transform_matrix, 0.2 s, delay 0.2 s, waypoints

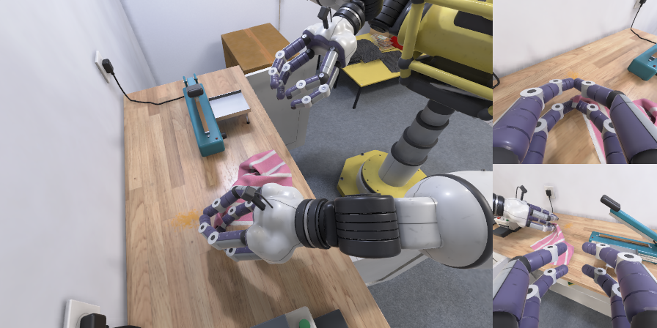R 715 -255 1026, 90 -1 -45, 0 -100 0, 32, tips 29 -29 234, 29 29 234, -29 29 234, -29 -29 234. L 1083 -118 921, 42 -72 -54, -86 -51 1, 0, tips 29 7 235, 29 -12 235, -29 -11 235, -29 13 235. Camera 1152 144 1469, -34 -51 -79, -76 64 -8
right matrix: 0.445 -0.005 0.895 0.715 0.002 -1.000 -0.007 -0.255 0.895 0.005 -0.445 1.026; gripper: 0.032; thumb: 0.029 -0.029 0.234; index: 0.029 0.029 0.234; middle: -0.029 0.029 0.234; ring: -0.029 -0.029 0.234
left matrix: 0.283 -0.860 0.425 1.083 -0.465 -0.510 -0.723 -0.118 0.839 0.007 -0.544 0.921; gripper: 0.000; thumb: 0.029 0.007 0.235; index: 0.029 -0.012 0.235; middle: -0.029 -0.011 0.235; ring: -0.029 0.013 0.235

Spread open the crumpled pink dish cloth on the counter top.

right matrix: 0.441 0.001 0.897 0.716 0.002 -1.000 0.000 -0.255 0.897 0.002 -0.441 1.026; gripper: 0.033; index: 0.029 0.029 0.235; middle: -0.029 0.029 0.235; ring: -0.029 -0.029 0.235
left matrix: 0.283 -0.856 0.433 1.084 -0.465 -0.517 -0.719 -0.119 0.839 0.002 -0.544 0.919; thumb: 0.029 -0.024 0.218; index: 0.029 0.031 0.211; middle: -0.029 0.032 0.210; ring: -0.029 -0.031 0.211
